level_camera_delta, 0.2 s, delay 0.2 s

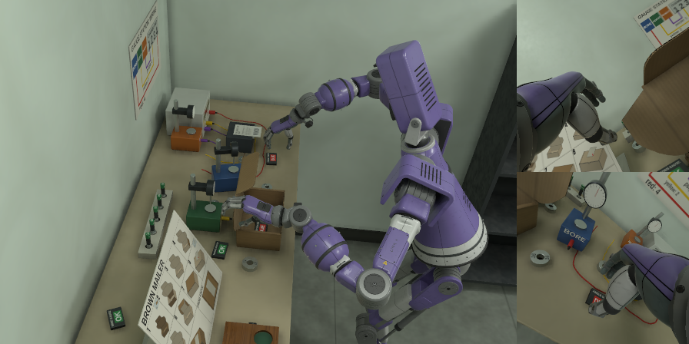R 150 1311 1820, 0 100 2, -100 0 3, 60, tips 15 9 125, 21 85 126, 4 85 126, -12 85 122. L -11 1203 1290, -68 71 20, 68 71 -20, 60, tips 15 -10 125, 21 -84 125, 4 -84 125, -12 -85 121. Base. Camera 1425, 3 62 78, 100 -5 0

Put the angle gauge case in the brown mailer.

R510504551497500501501t500500500i500501500m500499500r500500500 L500501500500500500501t500500500i500500500m500500500r500500500 B500500500
